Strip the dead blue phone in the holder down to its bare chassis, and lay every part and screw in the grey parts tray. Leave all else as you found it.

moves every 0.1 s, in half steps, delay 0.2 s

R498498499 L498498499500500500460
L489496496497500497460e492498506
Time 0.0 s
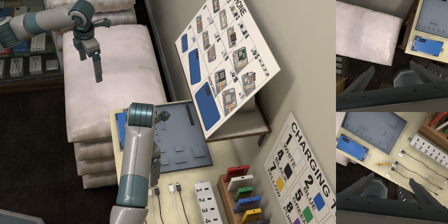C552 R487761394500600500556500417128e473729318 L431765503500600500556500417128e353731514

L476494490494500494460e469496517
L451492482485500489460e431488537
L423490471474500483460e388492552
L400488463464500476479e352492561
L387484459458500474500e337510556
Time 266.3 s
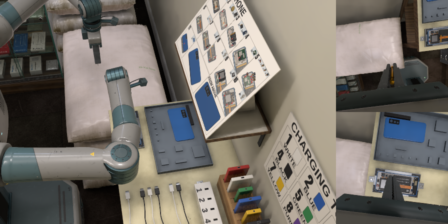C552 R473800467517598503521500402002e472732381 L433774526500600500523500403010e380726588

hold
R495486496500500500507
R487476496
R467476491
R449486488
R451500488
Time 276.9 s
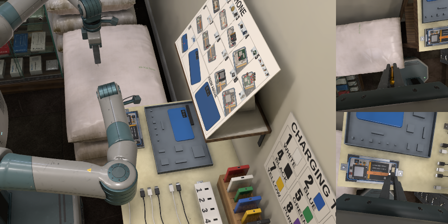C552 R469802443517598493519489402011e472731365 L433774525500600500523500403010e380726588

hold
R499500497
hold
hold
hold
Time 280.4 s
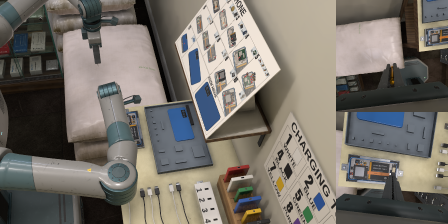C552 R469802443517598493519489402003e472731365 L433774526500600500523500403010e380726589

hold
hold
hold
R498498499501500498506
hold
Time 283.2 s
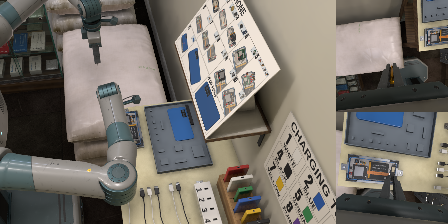C552 R469802443518598493519490402010e472731364 L433774525500600500523500403010e380726589

hold
hold
R501500498500500500506
hold
hold
hold
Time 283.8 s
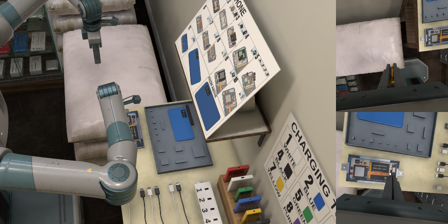C552 R469802443517598493519490402007e472731365 L433774526500600500523500403010e380726589

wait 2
R499500497500500500503
R499500497500500500503
R498500499501500498503
R498500499501500498496
hold
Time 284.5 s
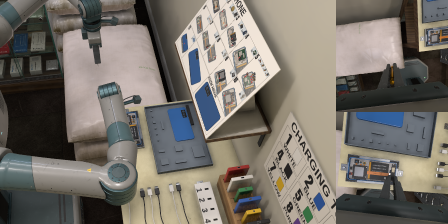C552 R469802443517598493519489402010e472731365 L433774525500600500523500403010e380726589

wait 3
R500498500
hold
R499496497
R499494497
R499492497
R499490497
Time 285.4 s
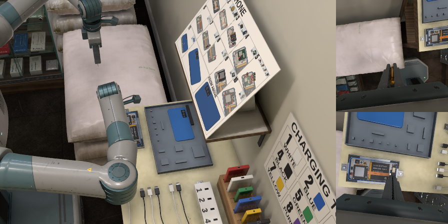C552 R469802444518598493519489402003e472731365 L433774526500600500523500403010e380726589

R499490497
R499490497
R499492497
hold
R499496497
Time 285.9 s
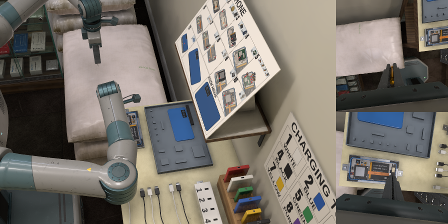C552 R469801443518598493519489402003e472730365 L433774526500600500523500403010e380726589

hold
hold
R508492513
R520486534
R540486564
R556490587
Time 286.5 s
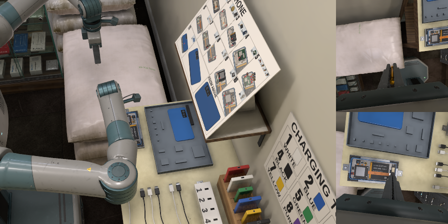C552 R469800444518598493519489402003e472730365 L433774526500600500523500403010e380726589

R568494602
R575494611
R577494613
R579494614
R579496614
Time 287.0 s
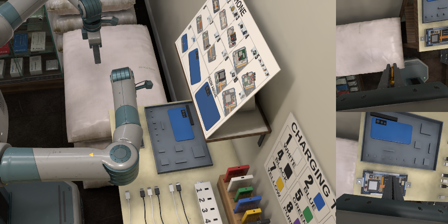C552 R480798460517598492519489403003e472728380 L433774526500600500523500403010e380726588

R576500609
R563514592
R545530567
R527536538
R515532518
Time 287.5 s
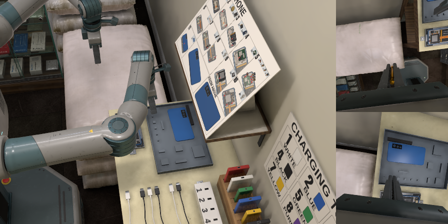C552 R495798482517598492519489402003e468728403 L433774526500600500523500403010e380725588

R507522504
R502512501
hold
R499502497502500501506
hold
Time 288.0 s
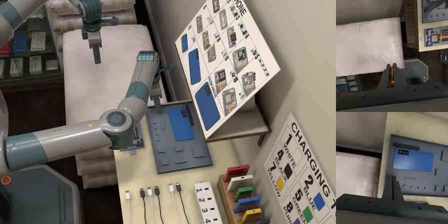C552 R499804487518598492519489402003e466732409 L433774525500600500523500403010e380725588

hold
hold
hold
hold
hold
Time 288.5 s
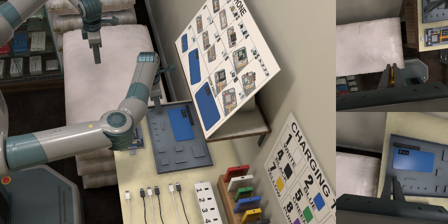C552 R499805487517598493519490402007e466732409 L433774526500600500523500403010e380725588

R494480492499500502500
R490464480499500504500
R476454450496500511500
R462458416496500518500
R450470389494500523500
R442482374494500525500
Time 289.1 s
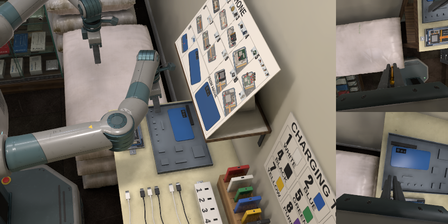C552 R497800483514599492520489403007e467730406 L433774526500600500523500403010e380725588

R437492370493500527500
R435500370493500527500
R438502375494500525500
R441502384494500523500
R455506412496500520500
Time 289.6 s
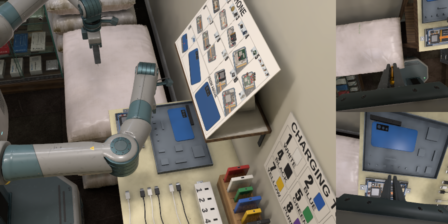C552 R487798462500599489522490403007e472729385 L433774525500600500523500403010e380726588

R469510440495500515500
R483510467
hold
hold
hold
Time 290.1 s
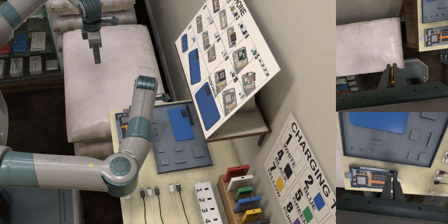C552 R479799446488598487523490403007e472732371 L433774526500600500523500403010e380726589

hold
R497504497
R497510497
R497514497
R499512497
R498508499
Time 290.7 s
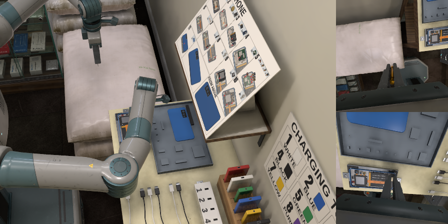C552 R479800445487598486523489403007e472733371 L433774526500600500523500403010e380726589

R498506499
hold
hold
R499500497502500501503
R499500497502500501503
R498500499500500500503
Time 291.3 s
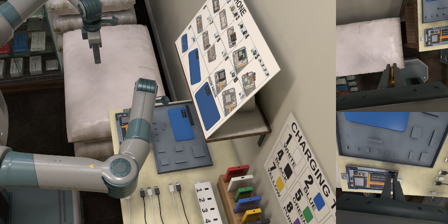C552 R479802445488598486523489403007e472734371 L433774526500600500523500403010e380726589

R498500499500500500497
hold
hold
hold
hold
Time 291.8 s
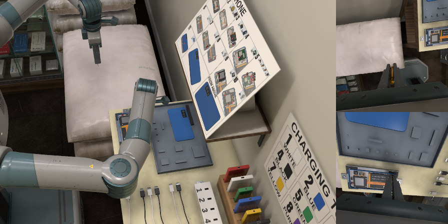C552 R479802446487598486523489403003e472734371 L433774526500600500523500403010e380726589

R499500497500500500506
hold
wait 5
R499500497500500500503
R499500497500500500503
R498500499500500500495
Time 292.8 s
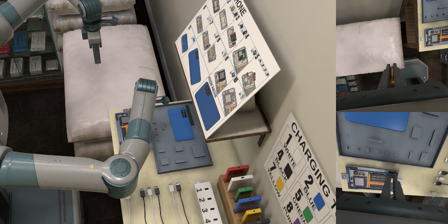C552 R479802446487598486523489403009e472734371 L433774526500600500523500403010e380726589

hold
hold
hold
hold
R498498499
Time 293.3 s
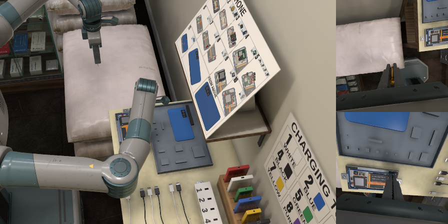C552 R479802446487598486523489403003e472734371 L433774526500600500523500403010e380726589

R498496499
R498494499
hold
R499490497
R499490497
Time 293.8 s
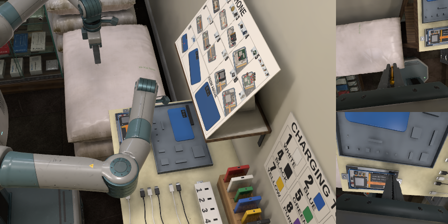C552 R479802446487598486523489403003e472734371 L433774526500600500523500403010e380726589

R499488497
R499488497
hold
hold
hold
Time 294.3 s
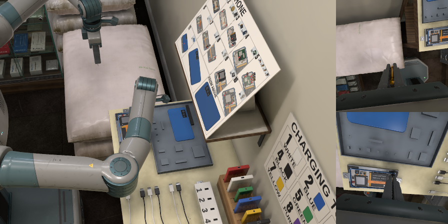C552 R479800446487598486523489403003e472733371 L433774526500600500523500403010e380726589

hold
R510492514501500496500
R522486535502500494500
R542486564503500490500
R558488588504500487500
R570494601505500485500
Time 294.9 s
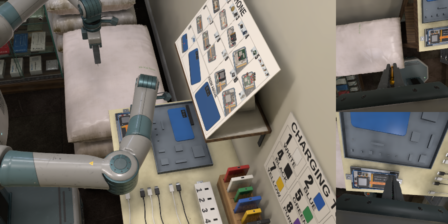C552 R481799449489598486523489403003e472732373 L433774525500600500523500403010e380726589

R577498607504500482500
R580500610504500480500
R579504608504500480500
R565518591506500481500
R550532567506500483500
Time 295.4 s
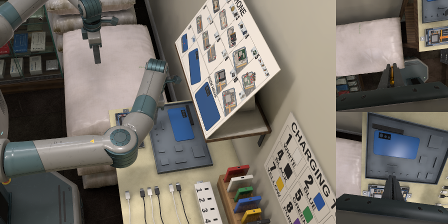C552 R495798469498599488521489403003e470730393 L433774526500600500523500403010e380726589

R532536538504500487500
R518532516
R507522504
hold
R499506497
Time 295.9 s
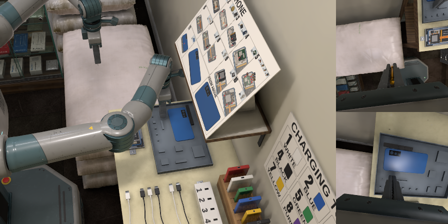C552 R504804479506599490520489403003e467732407 L433774526500600500523500403010e380725588

R499502497501500498506
hold
hold
hold
hold
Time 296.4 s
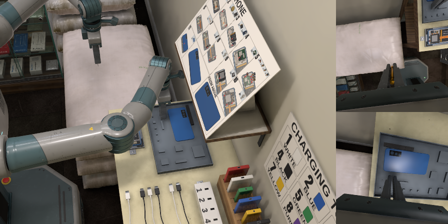C552 R504805480507599491520489403007e467733406 L433774526500600500523500403010e380725588

hold
hold
hold
hold
R492480498
